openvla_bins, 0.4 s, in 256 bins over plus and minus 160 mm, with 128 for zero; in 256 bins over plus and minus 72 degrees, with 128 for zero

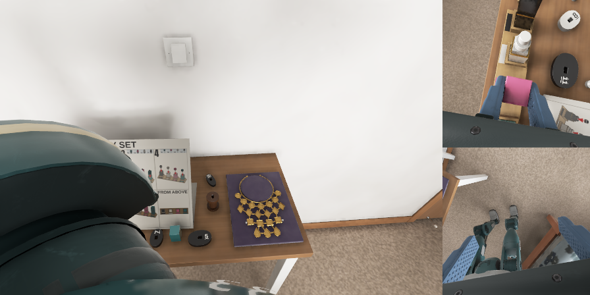R 410 149 147, 0 74 67, 74 45 -50, 110. L -507 253 582, -51 65 56, -3 -67 74, 30. Base. Head 42 42. Camera 671, 0 -74 -67

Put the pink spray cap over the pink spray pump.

128 128 128 128 128 128 255 128 131 130 128 128 128 0 128 128 128 128 128
